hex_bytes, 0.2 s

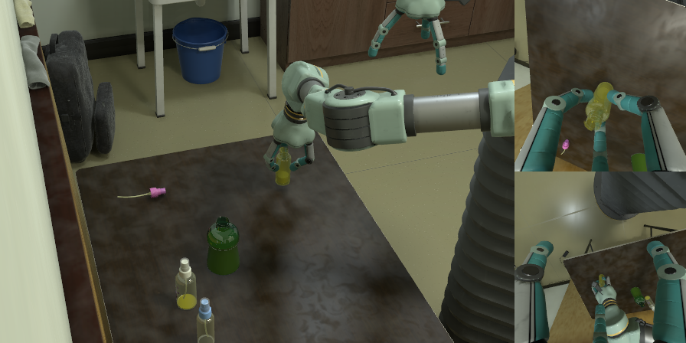R 331 796 1402, 0 100 0, -46 0 -89, 142, tips 0 -82 147, 71 41 147, -71 41 147. L 81 1071 1382, -13 98 17, 91 19 -38, 28, tips 0 20 146, 18 -10 146, -22 -13 146. Camera 1146, 1 62 78, 100 -2 0

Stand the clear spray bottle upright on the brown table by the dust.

8008008008008008000008008008008008008008008008007FE8278788027FE812E89800800800800800800800800800
